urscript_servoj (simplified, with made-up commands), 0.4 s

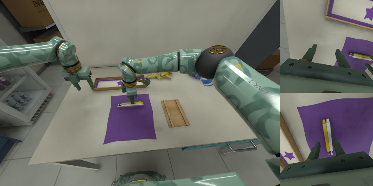R joints 102 6 -108 78 -110 87 -50, 514 6 870, 0 0 -100, -100 -9 0, 42. L joints 111 41 -109 85 -109 95 -166, 565 256 934, 0 0 -100, 0 -100 0, 63. Torso joints 277. Base. Head -6 49. Camera 170 -7 1309, 66 -6 -75, -10 -100 0
right: servoj([1.7842, 0.1007, -1.8812, 1.3613, -1.9153, 1.5245, -0.8702])
right: rq_move(158)
left: servoj([1.9349, 0.7083, -1.9041, 1.4828, -1.9063, 1.6503, -2.9043])
left: rq_move(109)
set_torso([0.277])
set_base([0.000, 0.000, 0.0000])
set_head([-0.0973, 0.8498])

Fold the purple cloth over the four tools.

right: servoj([1.7972, 0.1274, -1.9059, 1.3311, -1.8792, 1.5051, -1.1686])
right: rq_move(151)
left: servoj([1.8988, 0.6673, -1.8964, 1.4662, -1.9118, 1.6227, -2.8635])
left: rq_move(123)
set_base([0.000, 0.000, 0.0003])
